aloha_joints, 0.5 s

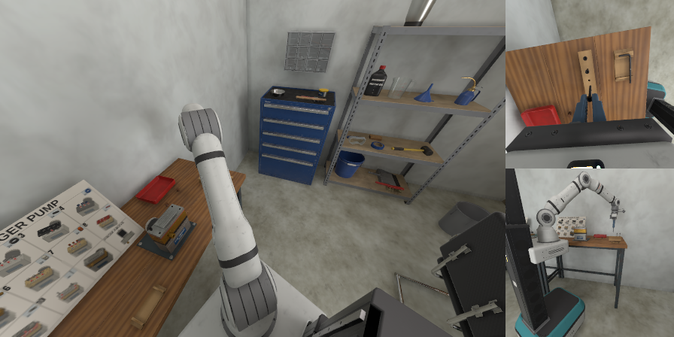R joints 27 43 71 0 66 47, 643 -296 952, 0 0 -100, -96 -27 0, 9. Torso joints 455. Base. Head -51 40. Camera -22 84 1496, 48 -59 -65, -77 -63 0
[0.471, 0.747, 1.247, 0.002, 1.144, 0.821, 0.08, 0.455, 0.000, 0.000, 0.000, -0.886, 0.701]

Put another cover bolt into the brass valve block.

[0.379, 0.444, 1.564, -0.002, 1.138, 0.722, 0.00, 0.455, 0.000, 0.000, 0.000, -0.886, 0.701]
